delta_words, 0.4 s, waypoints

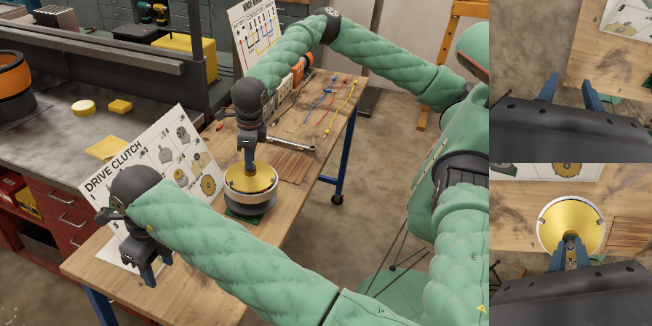R 3 635 825, 0 100 0, 18 0 98, 18. L -179 610 447, 0 100 0, 44 0 90, 46. Base. Camera 807, -1 61 79, 100 2 0

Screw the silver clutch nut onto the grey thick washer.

R right 1 down 3 away 1 cw 50 close 18 L up 1 B500500500
